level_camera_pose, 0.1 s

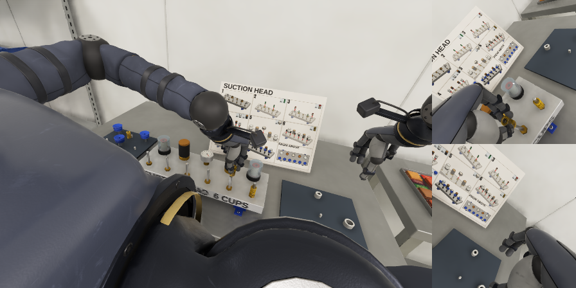R 384 282 371, 0 100 0, 33 0 95, 52, tips 15 13 124, 24 80 126, 6 80 126, -10 40 66, -21 39 60. L 78 348 413, 0 100 0, -63 0 -78, 7, tips 15 -35 124, 24 -57 126, 6 -59 125, -10 -43 56, -22 -42 51. Base. Camera 489, 5 55 83, 100 -8 0
R596571343500600500533500595052t500500500i500500500m500500500r500500500l500500500 L520587353500600500437500422007t500500500i500500500m500500500r500500500l500500500 B500500500

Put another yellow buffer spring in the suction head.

Rl500500499 L519587353503600499437501422000t502490497i498505498m500504498
